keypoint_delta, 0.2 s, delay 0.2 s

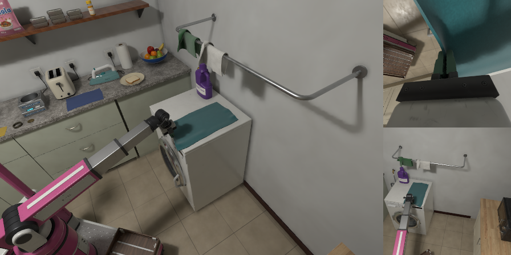R -222 983 988, 15 98 10, 85 -18 50, 4. Camera 1860, -6 68 73, 100 9 0

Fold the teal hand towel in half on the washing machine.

R542489525435495460443511465
